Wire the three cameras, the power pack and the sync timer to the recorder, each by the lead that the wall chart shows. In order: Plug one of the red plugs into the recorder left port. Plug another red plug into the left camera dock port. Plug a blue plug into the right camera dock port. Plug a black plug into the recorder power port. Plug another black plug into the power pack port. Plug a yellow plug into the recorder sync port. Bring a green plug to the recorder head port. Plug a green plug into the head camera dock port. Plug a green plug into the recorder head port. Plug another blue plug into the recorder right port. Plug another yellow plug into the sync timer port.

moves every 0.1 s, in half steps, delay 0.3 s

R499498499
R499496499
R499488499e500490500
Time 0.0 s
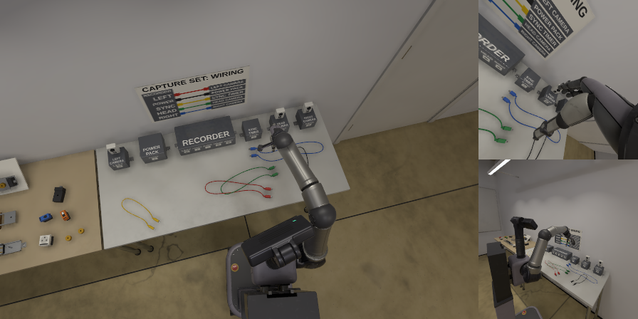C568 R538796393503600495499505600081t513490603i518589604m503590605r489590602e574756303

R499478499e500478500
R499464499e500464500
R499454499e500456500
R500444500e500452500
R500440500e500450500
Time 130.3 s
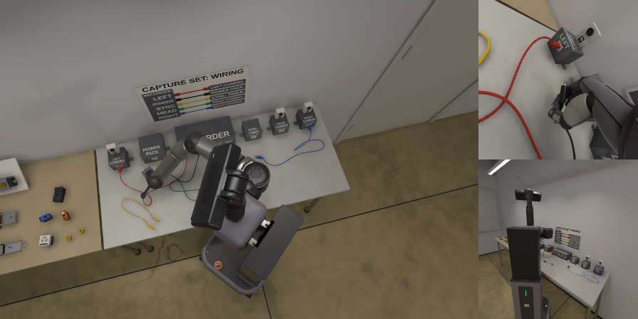C568 R394867367508600499435506576000t516535590i516542591m506537553r492537547e462776377

R501524499
R501516499
R500508500
hold
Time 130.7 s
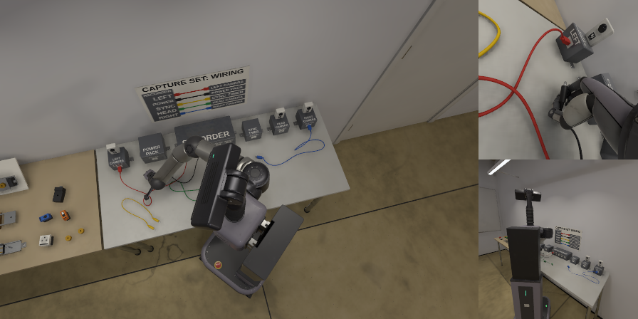C568 R394873367508600499433506574000t516535590i516542591m506537553r492537547e462781375

hold
hold
hold
Rt501511492i502491492m500500502r500499502
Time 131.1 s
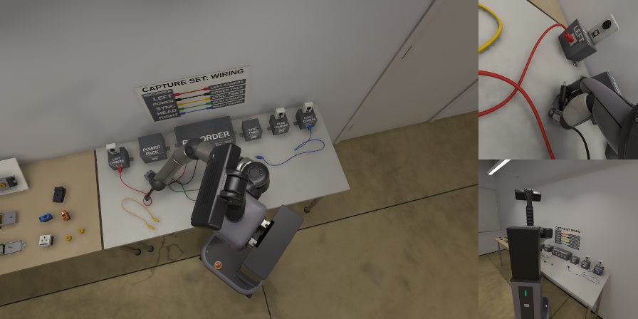C568 R394875367508600499433506574000t516535590i516542591m506537553r492537547e462782375

Rt500498498i500504499m500499506r500499504
Rt499489502i498514501r500498508
Rt499487501i498514502m500499505
Rt499490501m500500505
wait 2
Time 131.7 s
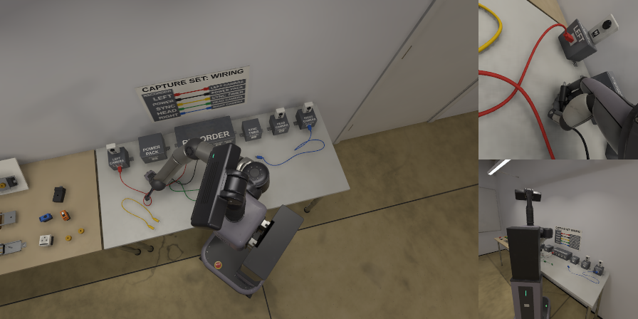C568 R394875367508600499433506574002t515529590i515550591m506536558r492534553e462782375

R500496500
R501486501i500501500
R503472503
R507462507
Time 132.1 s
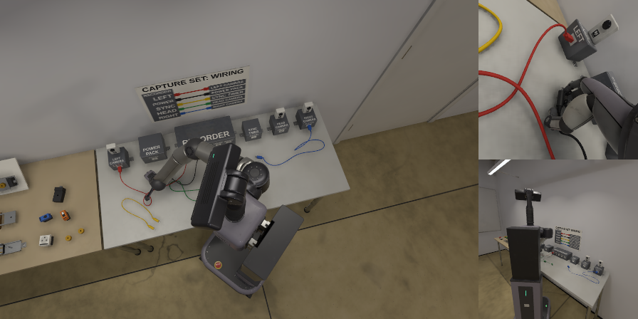C568 R394875367508600499433506574011t514522590i515556592m506536562r492534555e462782375

R513458510
R516464510
R514474508
R510486504
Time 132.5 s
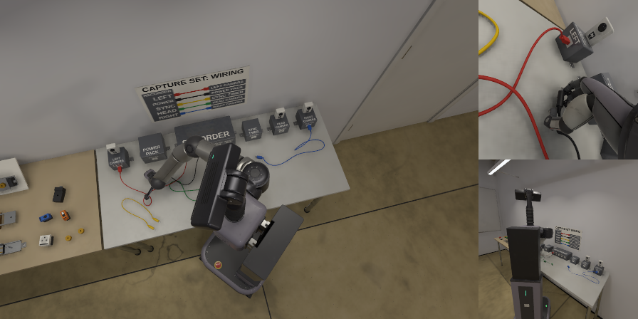C568 R395871368508600499433505574012t514522590i515557592m506536562r492534555e462777378

R506492503
hold
hold
hold
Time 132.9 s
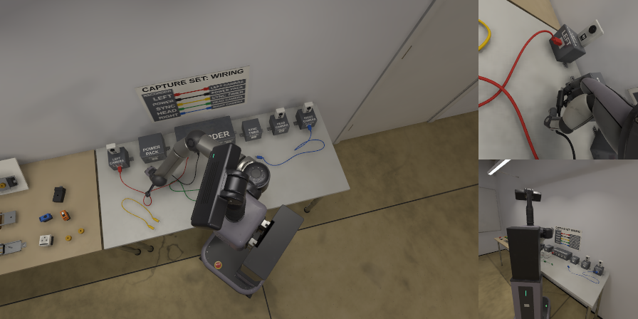C568 R397866370507600499433505574012t514522590i515557592m506536562r492534555e464774380

Rt499496500i499504500
Rt498488501i498512500
Rt498485507i498519509
Rt499485508
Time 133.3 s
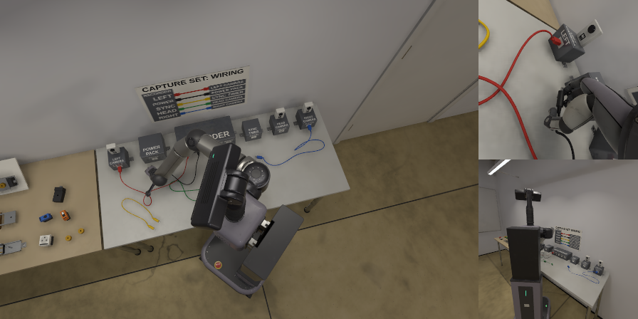C568 R397866370508600499433506574013t514521590i514558592m506536562r492534555e464774380

hold
hold
Rt500497501
hold
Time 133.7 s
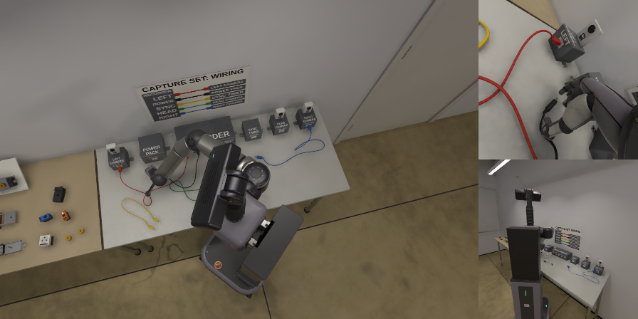C568 R397866370508600499433506574040t513504598i512577600m506536562r492534555e464774380

hold
B501504500
B505514500
B511529499
B517542498
B520551498
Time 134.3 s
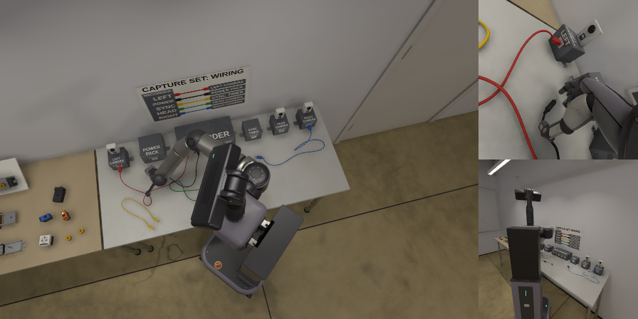C568 R397866370507600499433506574043t513501599i512577601m506536562r492534555e462774379

B520553499
B519550499
B516541498
B511528499
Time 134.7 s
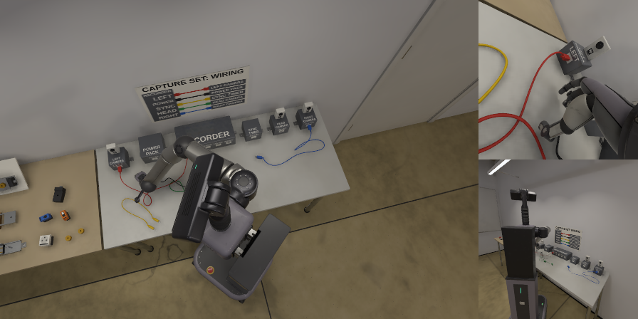C568 R380866359508600499434506575043t513501599i512577601m506536562r492534555e444774368

B505513500
hold
hold
hold
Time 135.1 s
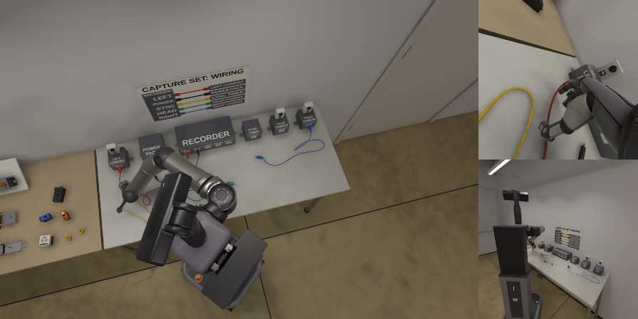C568 R366867350508600500434506575043t513501599i512577601m506536562r492534555e433774360

hold
hold
hold
hold
